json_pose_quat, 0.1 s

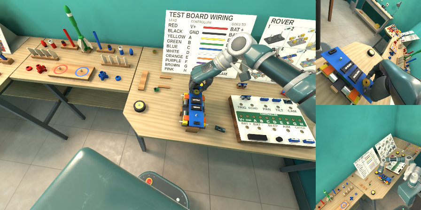R 511 56 879, 0 -2 -100, -53 85 -1, 9, tips 14 30 124, 16 65 125, 7 43 71, -10 40 63, -21 39 57. Base. Head 28 58. Camera 115 31 1350, 46 25 -85, 48 -88 0
{"arm": {"position": [0.511, 0.056, 0.879], "rotation": [0.003, 0.278, -0.960, 0.008], "gripper": 0.009, "thumb": [0.014, 0.030, 0.124], "index": [0.016, 0.065, 0.125], "middle": [0.007, 0.043, 0.071], "ring": [-0.010, 0.040, 0.063], "little": [-0.021, 0.039, 0.057]}, "base": [0.000, 0.000, 0.000], "head": [0.496, 1.017]}

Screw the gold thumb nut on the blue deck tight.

{"arm": {"rotation": [0.000, 0.059, -0.998, 0.003], "gripper": 0.000, "thumb": [0.017, 0.049, 0.118], "index": [0.018, 0.046, 0.119], "middle": [0.007, 0.043, 0.069], "ring": [-0.010, 0.040, 0.061], "little": [-0.020, 0.040, 0.055]}}
